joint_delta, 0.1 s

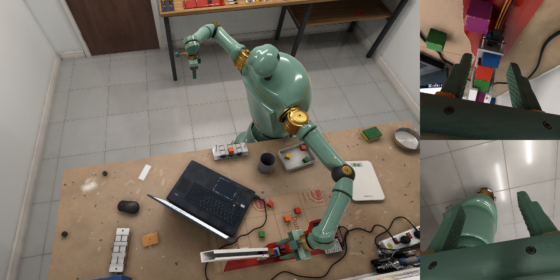R joints 137 88 -96 128 -126 136 8, 398 -392 912, 0 0 -100, -29 -96 0, 68. L joints 111 98 -96 69 142 -72 -36, 484 682 828, 59 -18 -79, 30 96 0, 46. Torso joints 141. Base. Camera 846 708 2036, -24 -47 -85, -89 45 0

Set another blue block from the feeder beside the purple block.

L500500500503497503501500 B500500500
